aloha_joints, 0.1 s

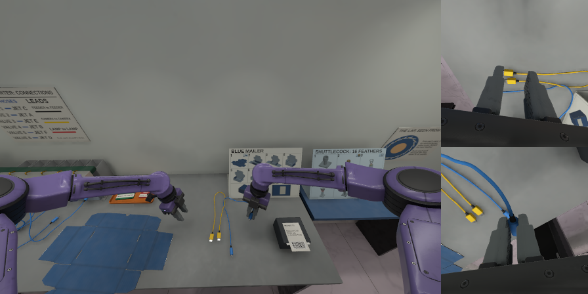R joints 106 36 56 101 -44 -77 -79, 451 -131 180, -21 11 -97, -46 -89 0, 13. L joints 111 44 44 106 -49 -56 -48, 463 169 155, -8 -27 -96, 97 -26 0, 29. Torso joints 838. Base. Head 0 38. Camera 137 0 787, 79 0 -62, 0 -100 0
[1.938, 0.773, 0.775, 1.842, -0.861, -0.985, -0.834, 0.31, 1.856, 0.631, 0.969, 1.766, -0.766, -1.344, -1.375, 0.14, 0.838, 0.000, 0.000, 0.000, 0.000, 0.665]

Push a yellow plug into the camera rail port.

[1.862, 0.704, 0.832, 1.795, -0.828, -1.020, -0.987, 0.31, 1.895, 0.651, 0.943, 1.784, -0.765, -1.311, -1.274, 0.00, 0.838, 0.000, 0.000, 0.000, -0.001, 0.664]
